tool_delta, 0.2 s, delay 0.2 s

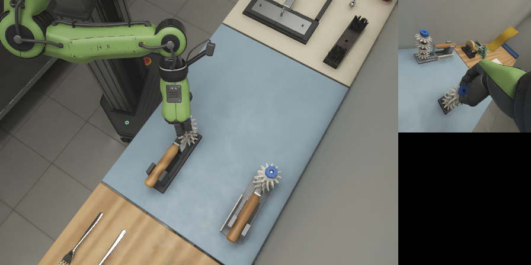R -44 767 331, 6 100 1, -5 2 -100, 21, tips 12 27 124, 24 62 126, 7 64 125, -10 42 56. Base. Camera 916, -1 93 36, 100 1 0

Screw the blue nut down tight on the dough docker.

R499499501501502538484t508522493i497488496m499490496r500500500 B500500500
